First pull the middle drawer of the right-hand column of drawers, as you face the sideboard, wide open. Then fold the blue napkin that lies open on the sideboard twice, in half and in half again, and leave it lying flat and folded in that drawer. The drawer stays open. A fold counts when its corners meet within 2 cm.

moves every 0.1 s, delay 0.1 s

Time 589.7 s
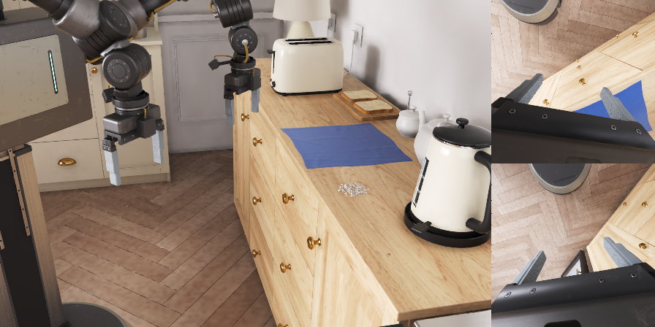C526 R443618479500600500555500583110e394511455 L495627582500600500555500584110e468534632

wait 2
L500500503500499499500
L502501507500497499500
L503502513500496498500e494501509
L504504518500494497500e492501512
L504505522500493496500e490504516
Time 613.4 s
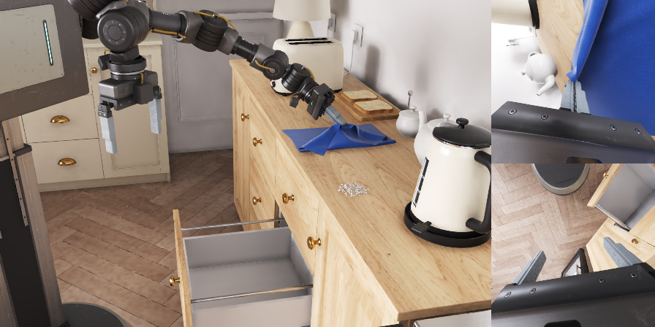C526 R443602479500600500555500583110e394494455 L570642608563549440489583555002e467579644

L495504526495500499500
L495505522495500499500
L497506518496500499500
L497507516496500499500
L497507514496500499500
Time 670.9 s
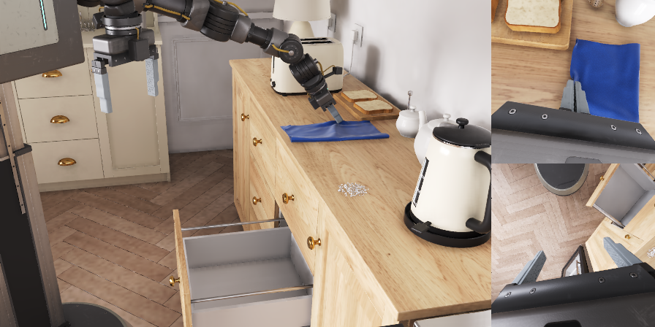C526 R443582479500600500555500583110e394474455 L573650640558581509509505401002e476568625

hold
hold
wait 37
L499500502500500500510
L499500504500500500518
L499499505
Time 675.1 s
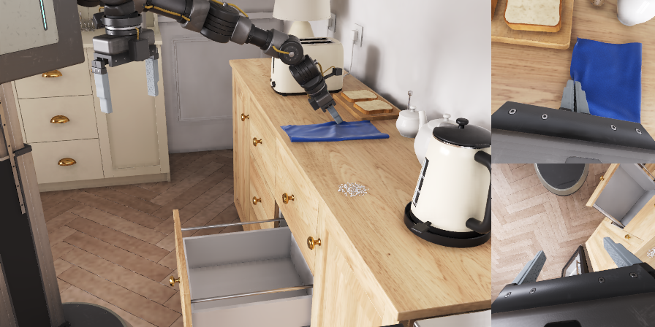C526 R443582479500600500555500583110e394474455 L573651640558581509509505401002e476569624

L499498504500500500520
L496495502
L493490499500500500505
L489484497
L485480495500500500505
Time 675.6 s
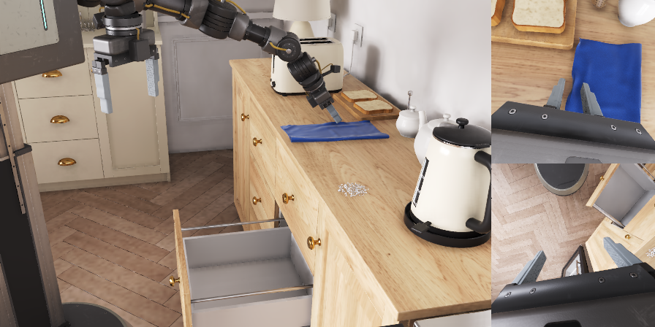C526 R444582479500600500555500583110e394474455 L571649641558581510509505401031e474567629

L479480492
L475482490
L482488492
hold
hold
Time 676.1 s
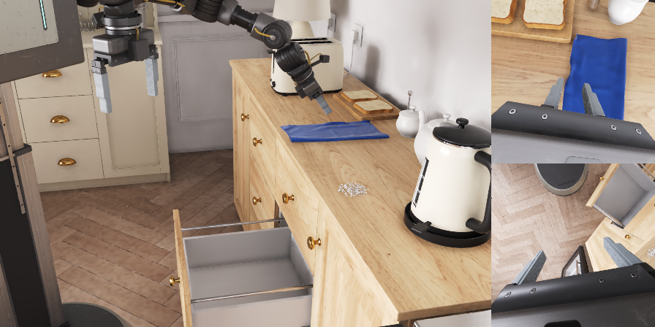C526 R443581479500600500555500583110e394474455 L561640638558581510509505401036e466558645

hold
hold
L495500499496494502500
L490500498493488505500
L488500497491485507500
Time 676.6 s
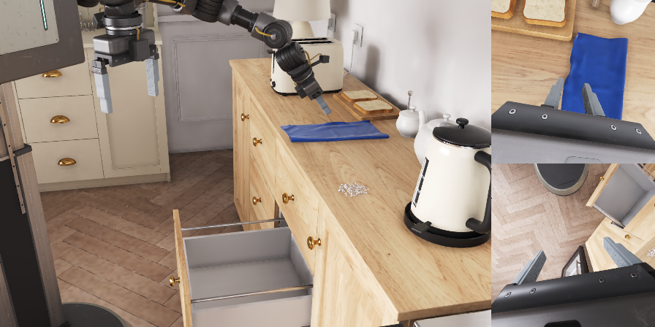C526 R444582479500600500555500583110e394474455 L561641638557582510512503401036e467557645

L489501496490485507500
L489501496490484507500
L489500496490484507500
L489500496491485507500
L488500497491485507500
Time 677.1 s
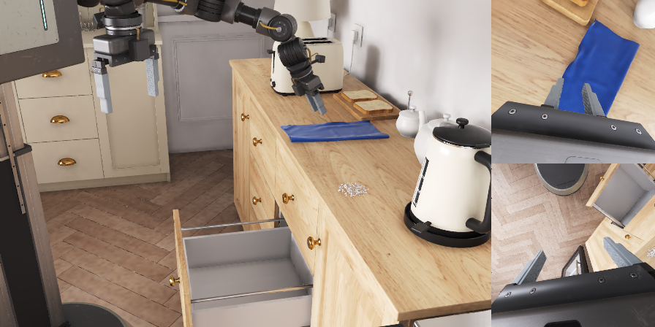C526 R444582479500600500555500583110e394474455 L555641636543590508541489410036e468557643

L488500496490485507500
L489500496490484507500
L489500496490485507500
L489500496491485507500
L489500496491485507500
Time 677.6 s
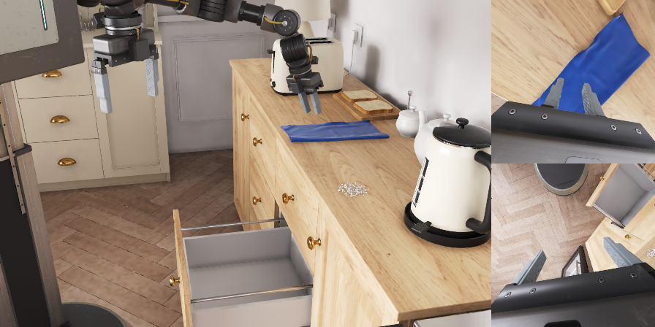C526 R443582479500600500555500583110e394474455 L550641634532595503563481425036e470558640

L489501494490484507500
L489501494490484507500
L490501493490485507500
L490501493490485507500
L490502493490485507500
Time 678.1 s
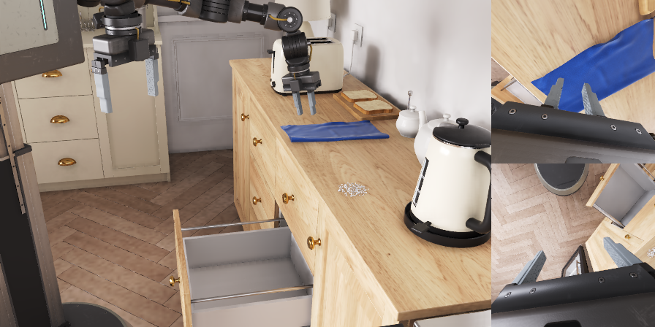C526 R443582479500600500555500583110e394474455 L544642631520598492585479451036e472559638

L491502493491485507500
L491502493491485507500
L491501492490485507500
L491502492490485507500
L492502492490485506500e501500499
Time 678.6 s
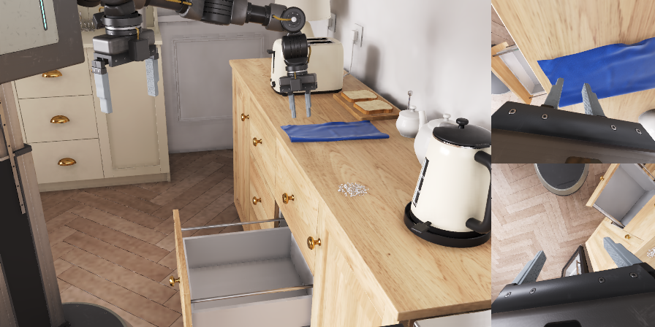C526 R443582479500600500555500583110e394474455 L540643627512597479596484479036e473560634

L491501493491484507500e498499501
L491501494491484507500e499499503
L491501493490485507500e497501501
L491501492490485507500e497501504
L492501493491486506500e495502507
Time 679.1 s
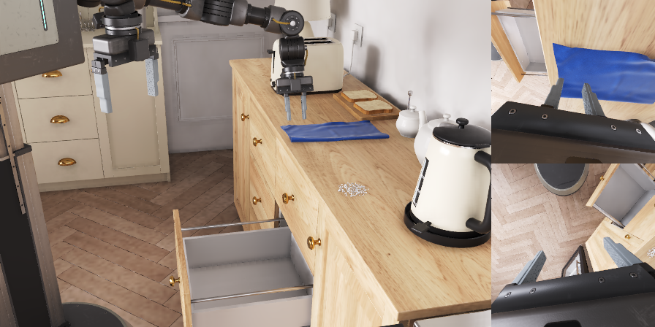C526 R443581479500600500555500583110e394474455 L536644623508594466599494509036e473560634

L495501495494491504500e496501505
Le499500502
hold
hold
hold
L500508496
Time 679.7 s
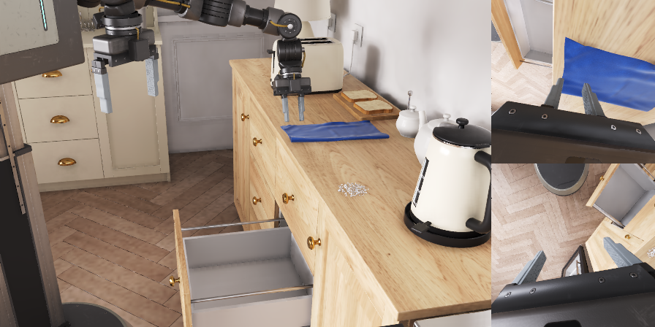C526 R443582479500600500555500583110e394474455 L534644622508591460598500519036e472561636

L501517491
L502520490
L503516492
L501509496
hold
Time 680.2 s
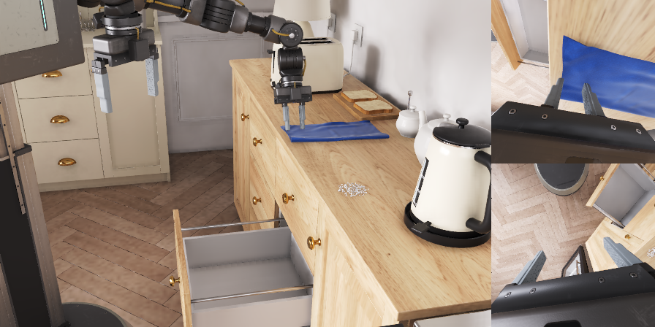C526 R444582479500600500555500583110e394474455 L535651619508591460598500519036e474564631

hold
hold
hold
hold
L500502499
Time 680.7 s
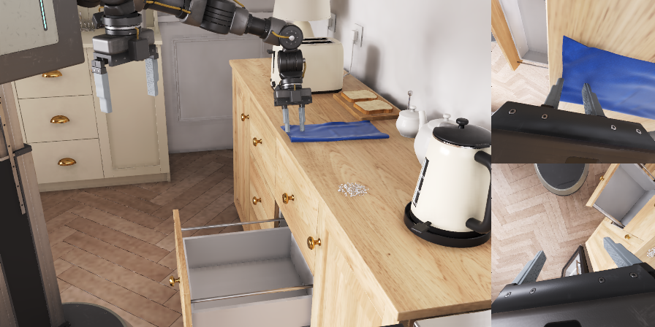C526 R443581479500600500555500583110e394474455 L534652618508591460598500519036e474565631

L500503499
L500503498
L500503498
L500504498
hold
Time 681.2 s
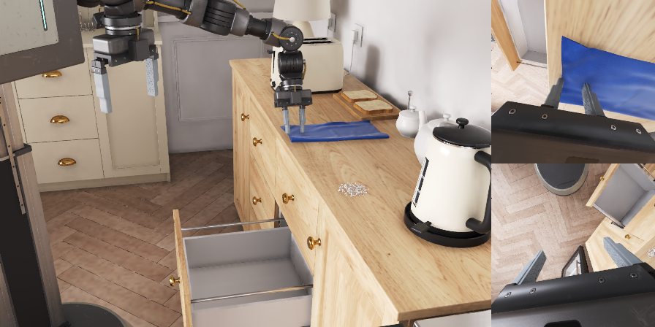C526 R443581479500600500555500583110e394474455 L535653618508591460598500519036e475565630

hold
L501504499500500500490
L502504499500500500490
L503503499500500500490
L504503500500500500490
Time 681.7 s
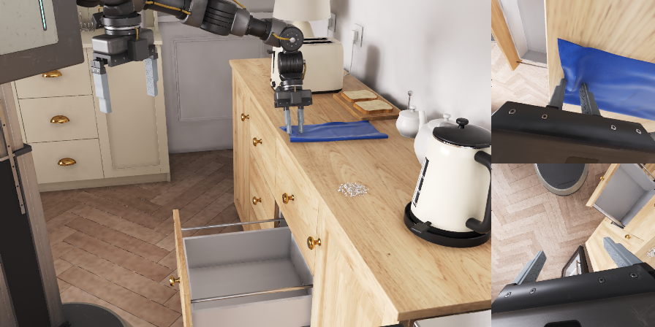C526 R443581479500600500555500583110e394474455 L535653618508591460598500520026e475565628

L505504500500500500490
L504504500500500500491
L504504500501500500492
L504504501501500500495
hold
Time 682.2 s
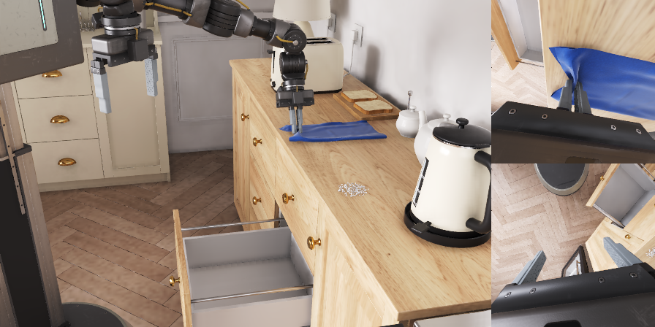C526 R443582478500600500555500583110e394474455 L536653618508591460598500520007e478565623

hold
L502504500500500500500
L501504500
hold
hold
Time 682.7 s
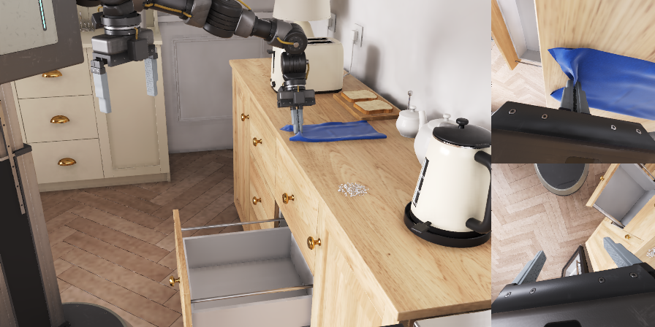C526 R443581479500600500555500583110e394474455 L537653618508591460598500520003e479565622

hold
hold
L500494500e492494519
L500482500501500498500e484490538
L498469500500500497500e477485547
L495461500500500496500
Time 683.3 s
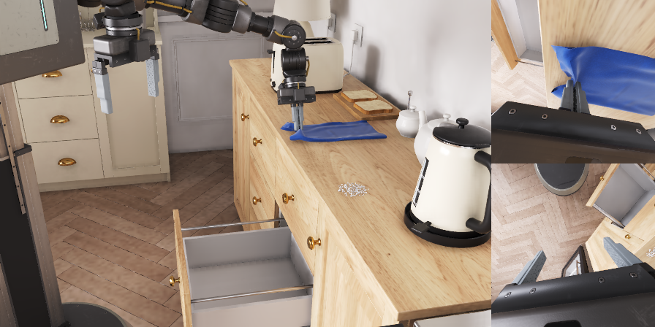C526 R444582479500600500555500583110e394474455 L537649618509592461598498520003e476563629

L493457499500500495500
L492455497501500495500
L491454496501501495500
L490455496500501495500
L489455496500500495500
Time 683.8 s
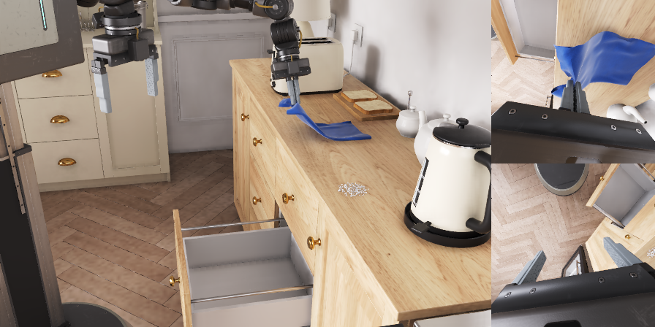C526 R443582479500600500555500583110e394474455 L534627617517591463598490519003e464551649

L488454496500500495500
L487455496501501495500
L486458495501501496500
L485461494500500497500
L483463494500500498500
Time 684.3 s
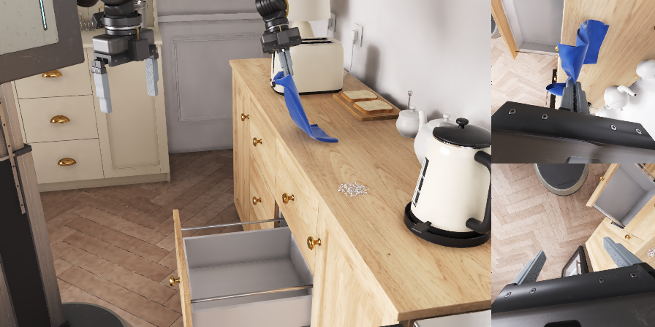C526 R443581479500600500555500583110e394474455 L527604615525590464596481519003e454535660

L481466494
L479469493
L477475490
L476482487
L473491484499500502500
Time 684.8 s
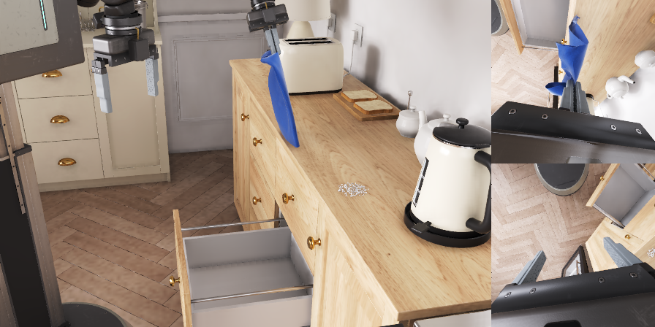C526 R443582479500600500555500583110e394474455 L517589611526590465596479519003e446523664

L471499481499500503500
L468507479499500503500
L466514477499501504500
L465518475499501504500
L465521473499500504500
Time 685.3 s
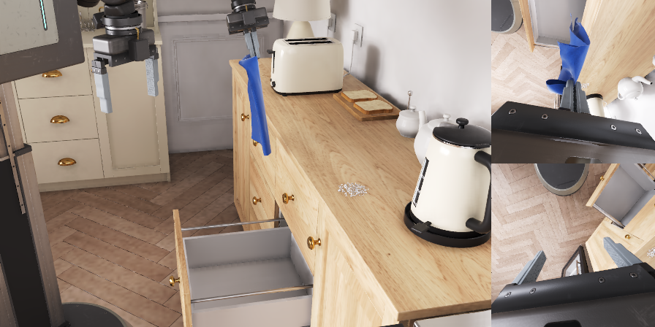C526 R443582479500600500555500583110e394474455 L502591600522591463597484519003e441519666

L466522474499500504500
L466524474499500504500
L468527476499500504500
L470531478499500504500
L472534479499500504500
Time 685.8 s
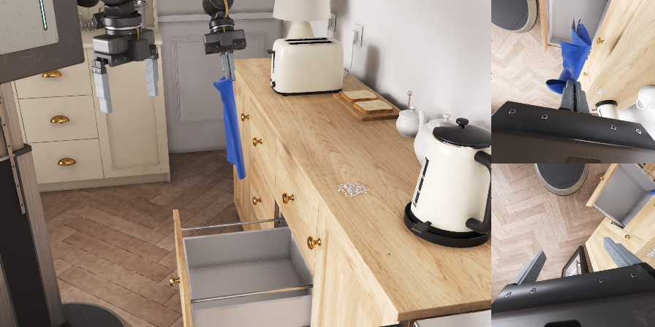C526 R443582479500600500555500583110e394474455 L485604587516591462598491520003e444523665

L474536479499500504500
L475537480499500504500
L477538482499500504500
L479536484
L482534486500500502500
